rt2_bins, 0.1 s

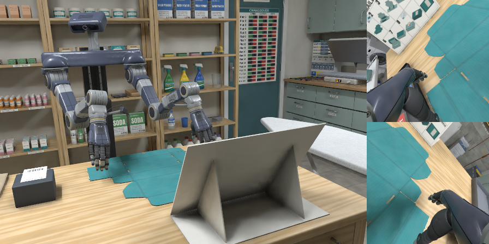R 648 -78 933, -21 -12 -97, 98 -1 -21, 96, tips 15 -12 123, 21 106 124, 4 106 125, -13 107 122, -28 104 102. L 648 337 933, -21 12 -97, -98 0 21, 96, tips 15 13 123, 21 -106 124, 4 -107 125, -13 -107 121, -28 -105 102. Base. Camera 1773 -190 1347, -90 36 -25, 38 92 -3

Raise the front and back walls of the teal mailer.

0 128 128 118 128 128 128 0 128 128 128 128 128 128 128 128 128 128 128 128 128 128 128 127 128 118 128 128 128 0 128 128 128 128 128 128 128 128 128 128 128 128 128 128 128 128 128 128
